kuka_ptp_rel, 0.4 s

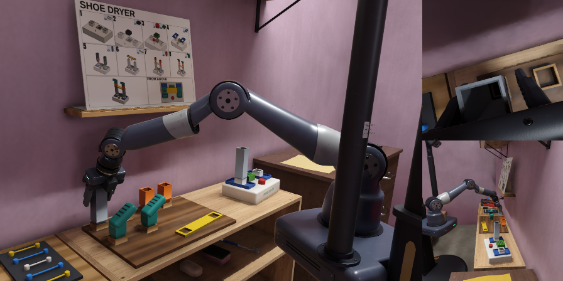R joints -60 73 37 -21 50 47, 482 601 821, 43 19 -88, 40 -92 0, 63. Torso joints 465. Base. Camera -557 690 1227, 89 -40 -20, -40 -92 5

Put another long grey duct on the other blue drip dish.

PTP_REL {A1 -0.08, A2 0.16, A3 -0.30, A4 -0.16, A5 0.30, A6 0.01}
GRIP(12.0)
